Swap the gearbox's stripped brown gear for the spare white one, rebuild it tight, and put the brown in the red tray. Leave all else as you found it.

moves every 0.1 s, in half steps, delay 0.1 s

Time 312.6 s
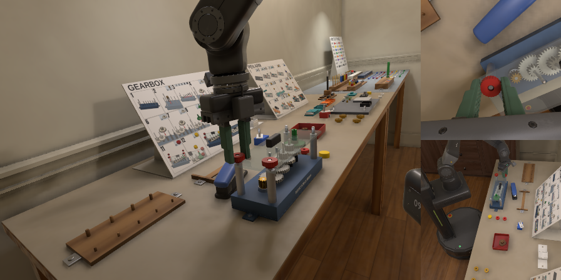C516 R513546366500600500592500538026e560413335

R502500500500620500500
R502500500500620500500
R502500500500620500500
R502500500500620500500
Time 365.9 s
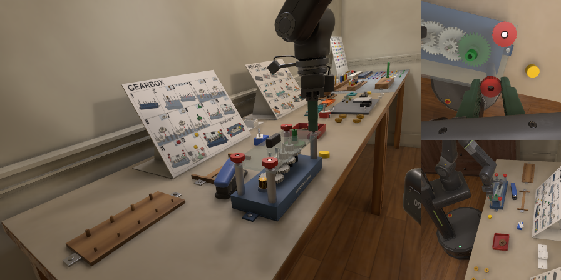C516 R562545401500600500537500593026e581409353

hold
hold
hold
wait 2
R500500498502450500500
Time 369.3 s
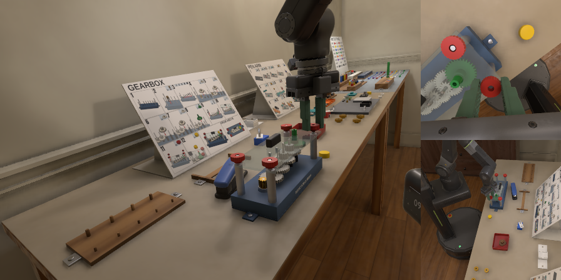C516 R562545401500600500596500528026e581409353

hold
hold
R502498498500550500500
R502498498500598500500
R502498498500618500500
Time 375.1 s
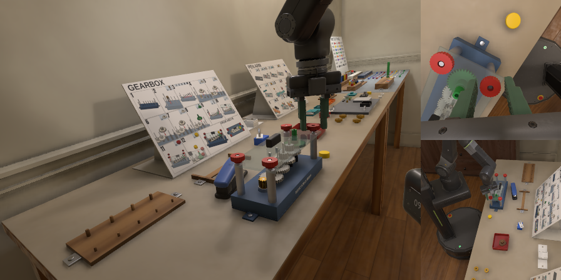C516 R562545401500600500600500502036e581409353

R500498500500464502500
R502498498500488502500
hold
R502500498
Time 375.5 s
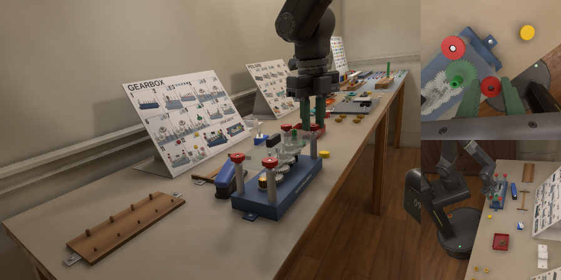C516 R562545401499600500596501528027e581409353

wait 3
R502500498500550498500
R502500498500600498500
R502500498500618500500
R502500498500618500500
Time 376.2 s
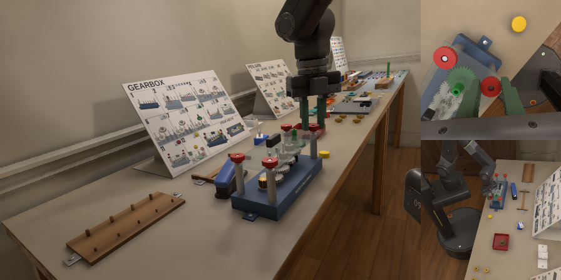C516 R562545401500600500600500492026e581409353

R502500498500620500500
R500500498500620500500
R500500498498620500500
R500500498500620500500
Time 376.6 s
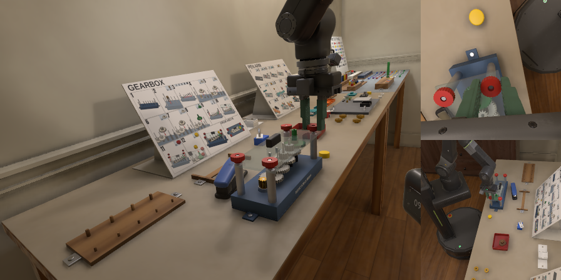C516 R562545401500600500557500418026e581409353

R500500498500620500500
R500500498498620500500
R500500500498620500500
R500500500500620500500
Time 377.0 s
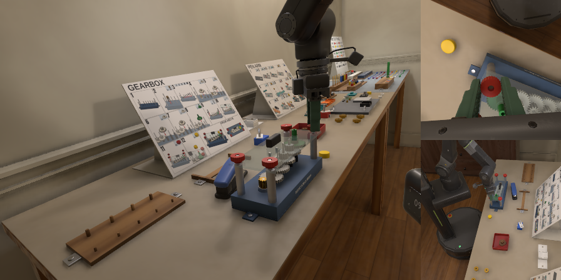C516 R562545401500600500472500404026e581409353

R500500500500620500500
R500500500500620500500
R500500500500620500500
R500500500500620500500
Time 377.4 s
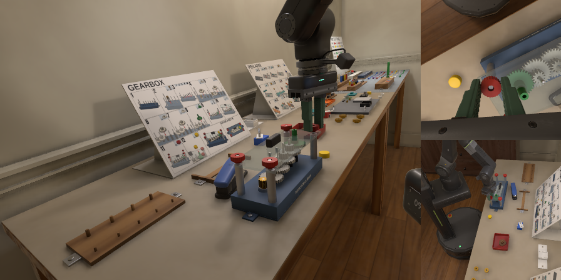C516 R562545401500600500408500461026e581409353

R500500500500620500500
R502500502500620500500
R502500502500620500500
R502500500500620500500
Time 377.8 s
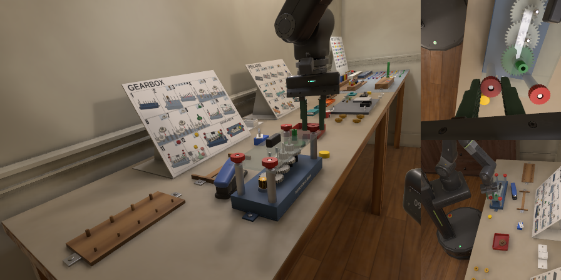C516 R562545401500600500412500547026e581409353

R502500500500620500500
R502500500500620500500
R502500500500620500500
R502500500500612500514
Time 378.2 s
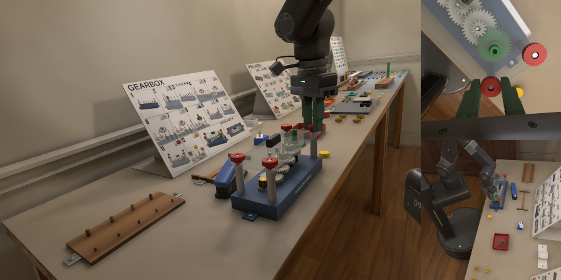C516 R562545401500600500482500598026e581409354

R504500500500576500509
R504500500500536500500
R502500498500512500500
hold
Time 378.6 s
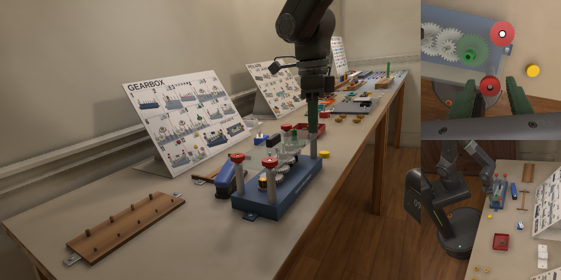C516 R562546401500600500538500592040e581409354

hold
hold
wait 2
R500498498500452500500
R500498498500402500500
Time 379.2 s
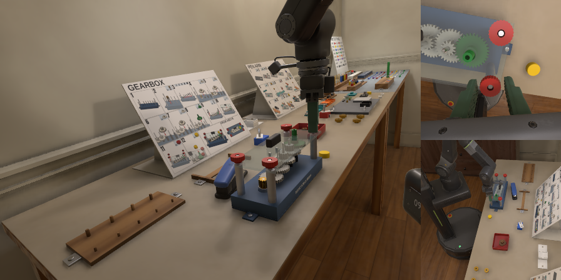C516 R562546401500600500539500592035e581409354

R500500498500382500500
R500500500500380500500
R500498500500380500500
R502498498500380500500
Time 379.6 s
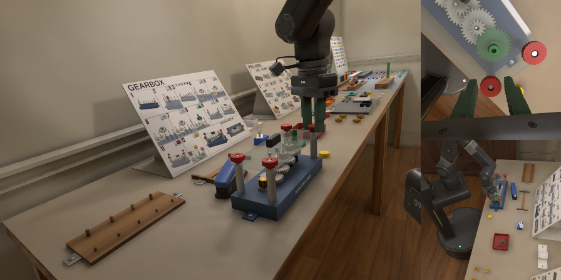C516 R562546401500600500462500592035e581410354

R502500498500380500500
R500500498500380500500
R500498498500380500500
R500498498500380500500
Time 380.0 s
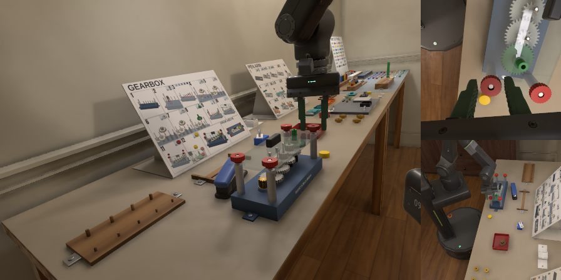C516 R562546401500600500404500528035e581410354

R502500498500380500500
R502500498500380500500
R500498498500380500500
R500498498500380500500
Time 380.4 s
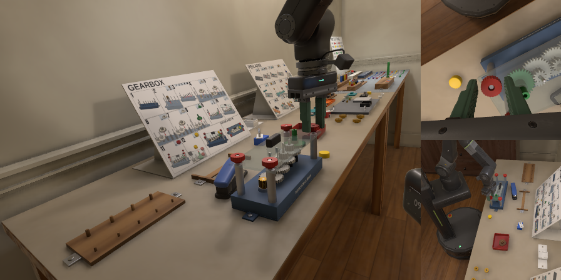C516 R562546401500600500418500443035e581410354

R500500498500380500500
R502500498500380500500
R502498498500380500500
R500498498500382502500
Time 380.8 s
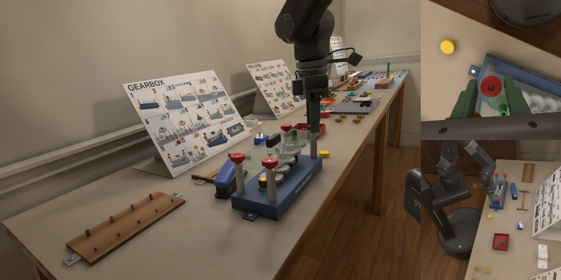C516 R562546401500600500493500400035e581410354

R500500498500382502500
R500500500500380500500
R502498500502380500500
R500498498502380500500
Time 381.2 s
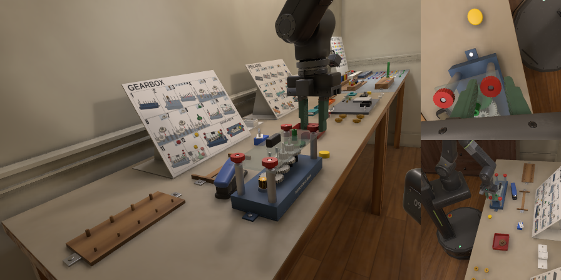C516 R562546401500600500572500431035e581410354

R502498498500380500500
R500500498500386500480
R500500498500424500500
R500500498500464500500
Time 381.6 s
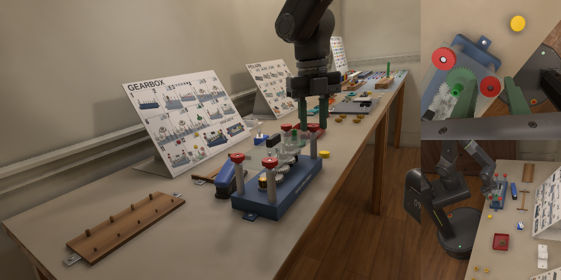C516 R562546401500600500599500511035e581409354

hold
hold
hold
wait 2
R502498498500548500500
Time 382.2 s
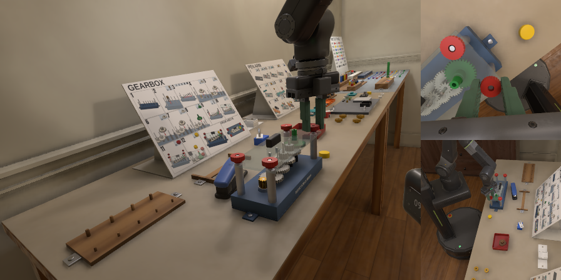C516 R562546401500600500596500527026e581410354

R502498498500598500500
R502498498500618500500
R502498498500620500500
R502498498500620500500
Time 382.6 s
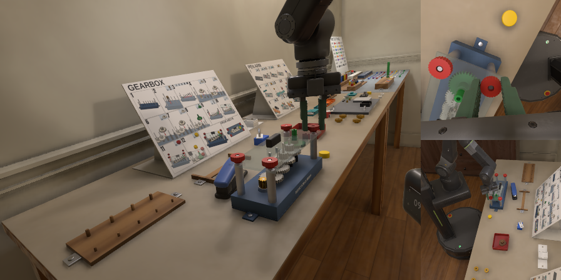C516 R562546401500600500596500471026e581409354

R500498498500620500500
R500500498500620500500
R500500498500620500500
R500500500500620500500
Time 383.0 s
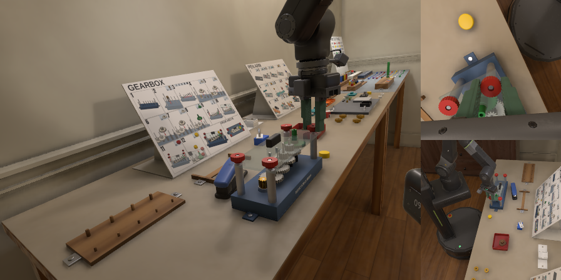C516 R562546401500600500537500407026e581409354

R500500500500620500500
R500500500500620500500
R500500500500620500500
R500500500500620500500
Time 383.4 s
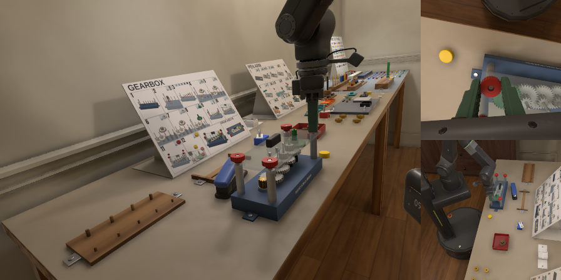C516 R562546401500600500451500413026e581409354

R500500500500620500500
R500500500500620500500
R500500500500620500500
R502500500500620500500
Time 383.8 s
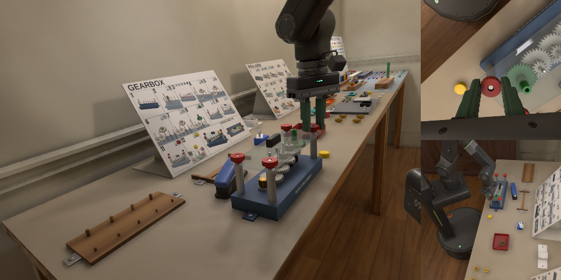C516 R562546401500600500401500483026e581409354

R502500500500620500500
R502500500500620500500
R502500500498620500500
R502500500498620500500
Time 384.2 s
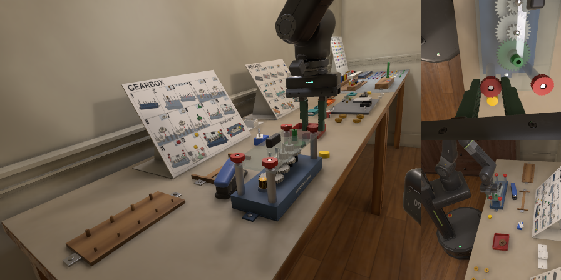C516 R562546401500600501425499566026e581409354

R502500500500620500500
R502500500500620498500
R502500500500612498515
R502500500500576500509
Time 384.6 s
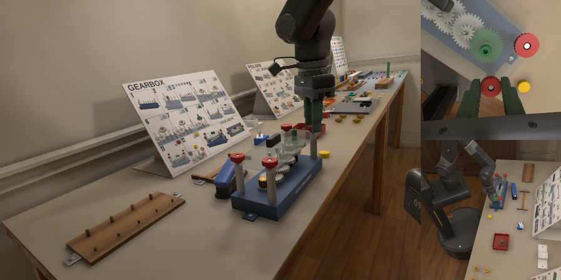C516 R562546401500600500504500600026e581410354

R502500500500536500500
hold
R502500500500502500500
R502498498
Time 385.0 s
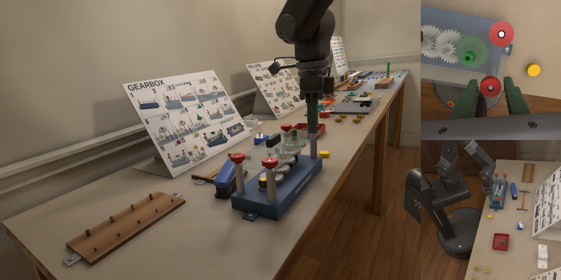C516 R562546401500600500539500592035e581410354

hold
hold
R500500498
hold
hold
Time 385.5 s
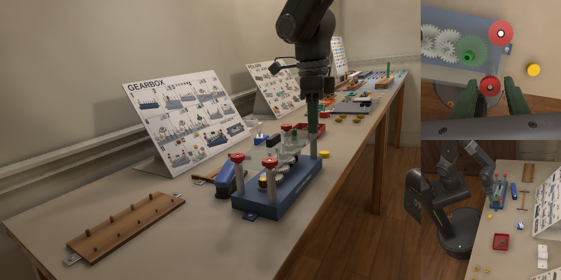C516 R562546401500600500539500592035e581410354

hold
R500498498500450500500
R500498498500402500500
R502500498500382500500
R502500498500380500500
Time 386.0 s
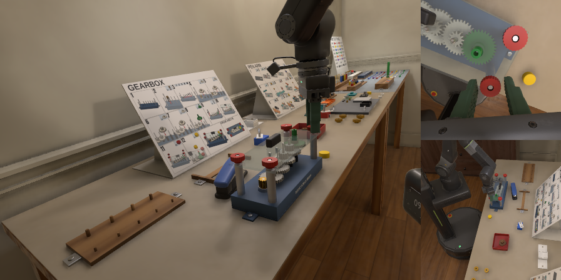C516 R562546401500600500505500600035e581410354

R500498498500380500500
R500498498500380500500
R500500498500380500500
R502500498500380500500
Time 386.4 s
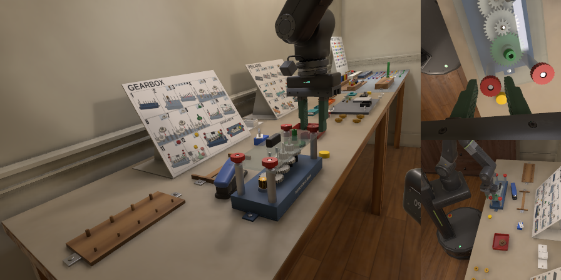C516 R562546401500600500426500567035e581410354

R502498500500380500500
R502498498500380500500
R500500498500380500500
R500500498500380500500
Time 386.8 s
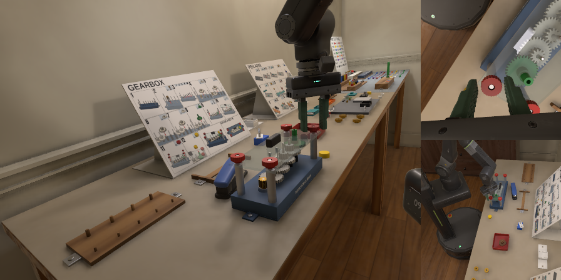C516 R562546401500600500401500484035e581410354

R500498500500382500500
R500498498500382502500
R500500498500380502500
R502500498502380500500
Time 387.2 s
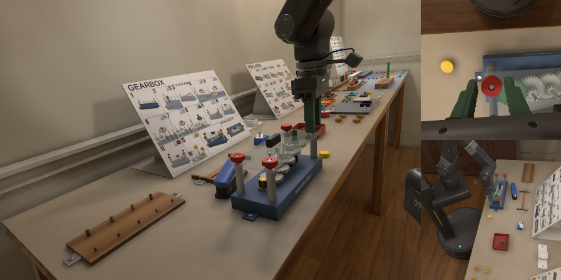C516 R562546401500600499450499414035e581410354

R502498498502380500500
R500498498500380500500
R500500498500380500500
R500500498500380500500
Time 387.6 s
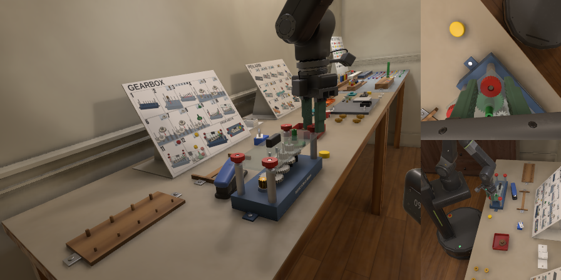C516 R562546401500600500536500407035e581410354

R502498498500380500500
R500498498500380500500
R500498498502380502500
R500500498500388502480
